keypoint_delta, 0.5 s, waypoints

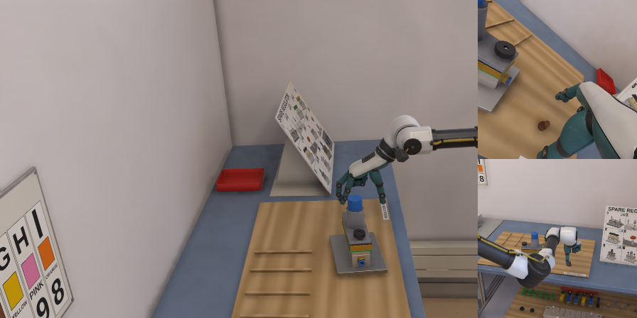R 260 709 1318, -7 100 1, -98 -7 16, 95, tips 15 -9 124, 24 99 126, 6 104 125, -10 40 67, -21 39 60. Base. Camera 776, -4 39 92, 99 12 0

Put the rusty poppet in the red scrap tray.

R501526501454497506547503491t500527501i500481499m500475500r500500500l500500500 B500500500
